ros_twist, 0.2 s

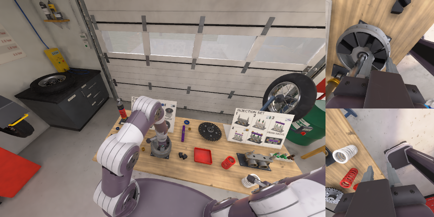R 197 -421 180, 0 1 -100, -96 29 0, 40. L 391 103 129, 0 0 -100, -94 -33 0, 41. Base. Camera 21 16 880, 71 15 -69, 21 -98 0

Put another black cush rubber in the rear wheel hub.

right_twist: {linear: {x: 0.000, y: 0.000, z: 0.000}, angular: {x: 0.00, y: 0.00, z: 0.00}}
right_gripper: {position: 0.040}
left_twist: {linear: {x: 0.000, y: 0.004, z: -0.002}, angular: {x: 0.02, y: -0.01, z: 0.00}}
left_gripper: {position: 0.049}
cmd_vel: {linear: {x: 0.000, y: 0.000}, angular: {z: 0.00}}
